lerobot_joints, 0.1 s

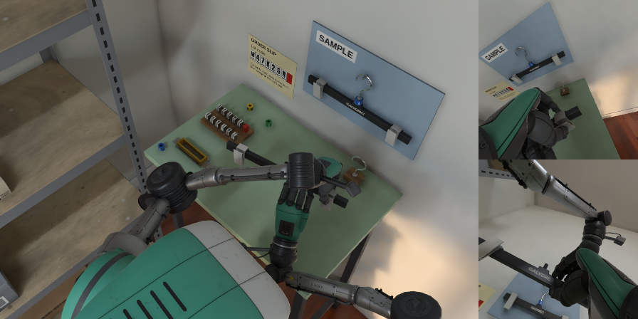R joints 92 28 -113 114 -62 -96 110, 528 25 200, 98 19 9, -9 3 100, 18, tips 13 24 125, 21 54 124, 4 60 127, -13 59 122, -27 54 109. L joints 92 12 -59 97 48 -101 69, 533 -65 209, 2 -14 -99, -100 3 -2, 14, tips 16 -25 124, 15 -65 126, 7 -45 63, -10 -43 56, -22 -42 51. Torso joints 197. Base. Camera -115 -176 1144, 54 29 -79, 48 -88 0
{"right_j1.pos": 91.8, "right_j2.pos": 27.5, "right_j3.pos": -113.2, "right_j4.pos": 113.6, "right_j5.pos": -61.9, "right_j6.pos": -96.0, "right_j7.pos": 110.0, "right_grip.pos": 19, "right_thumb_x.pos": 13.1, "right_thumb_y.pos": 24.0, "right_thumb_z.pos": 124.8, "right_index_x.pos": 20.9, "right_index_y.pos": 54.1, "right_index_z.pos": 124.2, "right_middle_x.pos": 3.6, "right_middle_y.pos": 59.5, "right_middle_z.pos": 126.6, "right_ring_x.pos": -12.5, "right_ring_y.pos": 58.9, "right_ring_z.pos": 121.9, "right_little_x.pos": -27.2, "right_little_y.pos": 54.1, "right_little_z.pos": 109.0, "left_j1.pos": 92.4, "left_j2.pos": 12.2, "left_j3.pos": -58.9, "left_j4.pos": 96.9, "left_j5.pos": 47.9, "left_j6.pos": -101.2, "left_j7.pos": 68.8, "left_grip.pos": 15, "left_thumb_x.pos": 15.6, "left_thumb_y.pos": -25.3, "left_thumb_z.pos": 124.2, "left_index_x.pos": 15.4, "left_index_y.pos": -64.9, "left_index_z.pos": 125.7, "left_middle_x.pos": 6.7, "left_middle_y.pos": -44.7, "left_middle_z.pos": 63.5, "left_ring_x.pos": -9.8, "left_ring_y.pos": -42.9, "left_ring_z.pos": 56.5, "left_little_x.pos": -22.0, "left_little_y.pos": -41.6, "left_little_z.pos": 51.5, "t1.pos": 197.4, "forward.pos": 0.0, "left.pos": 0.0, "turn_left.pos": 0.0}

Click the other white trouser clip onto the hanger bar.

{"right_j1.pos": 91.7, "right_j2.pos": 27.6, "right_j3.pos": -113.3, "right_j4.pos": 113.7, "right_j5.pos": -61.8, "right_j6.pos": -96.1, "right_j7.pos": 110.0, "right_grip.pos": 21, "right_thumb_x.pos": 13.1, "right_thumb_y.pos": 23.0, "right_thumb_z.pos": 124.8, "right_index_x.pos": 20.9, "right_index_y.pos": 56.4, "right_index_z.pos": 124.3, "right_middle_x.pos": 3.6, "right_middle_y.pos": 61.5, "right_middle_z.pos": 126.6, "right_ring_x.pos": -12.5, "right_ring_y.pos": 60.9, "right_ring_z.pos": 121.9, "right_little_x.pos": -27.2, "right_little_y.pos": 57.1, "right_little_z.pos": 109.0, "left_j1.pos": 92.5, "left_j2.pos": 12.3, "left_j3.pos": -58.8, "left_j4.pos": 97.0, "left_j5.pos": 47.8, "left_j6.pos": -101.3, "left_j7.pos": 68.7, "left_grip.pos": 0, "left_thumb_x.pos": 14.8, "left_thumb_y.pos": -39.8, "left_thumb_z.pos": 120.4, "left_index_x.pos": 17.9, "left_index_y.pos": -48.3, "left_index_z.pos": 120.7, "left_middle_x.pos": 6.7, "left_middle_y.pos": -45.5, "left_middle_z.pos": 62.7, "left_ring_x.pos": -10.7, "left_ring_y.pos": -42.9, "left_ring_z.pos": 55.6, "left_little_x.pos": -21.9, "left_little_y.pos": -41.5, "left_little_z.pos": 50.7, "t1.pos": 197.4, "forward.pos": 0.1, "left.pos": 0.0, "turn_left.pos": 0.0}
